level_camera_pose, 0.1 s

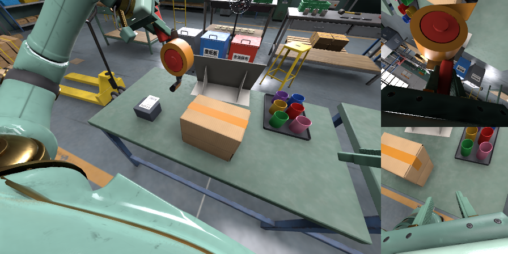R 387 273 130, -9 82 56, 99 0 16, 50. L -88 137 500, 54 63 56, -84 34 43, 22. Base. Head 26 52. Camera 1358, 0 79 62, 100 0 0
R597568282491582556599500516050 L478534375554563556416534543022 B500500500 E500500

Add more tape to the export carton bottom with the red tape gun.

L479537377556563554417545533000
